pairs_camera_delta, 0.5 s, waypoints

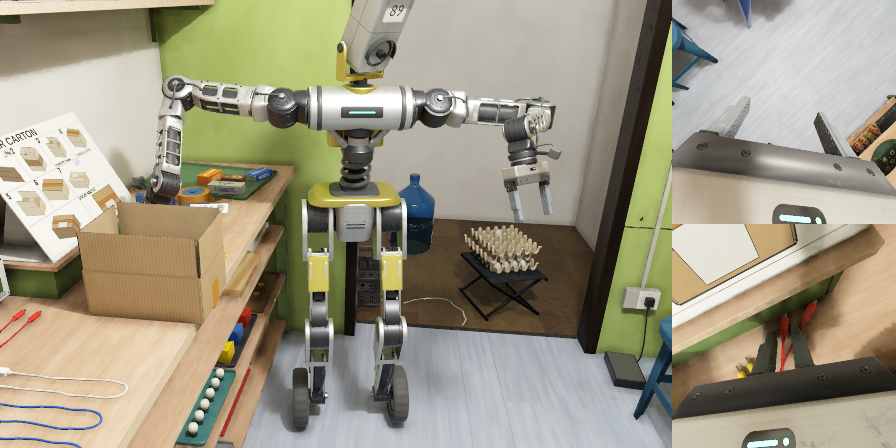R -575 28 1596, -59 64 49, 34 -35 87, 21. L 489 -27 1384, 18 98 0, -88 17 -45, 90. Base. Camera 675, 1 -92 -38

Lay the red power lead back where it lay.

R: position x=-12 y=+12 z=+8 grip=-1 | base forward=+0 left=+0 turn_left=+0.0
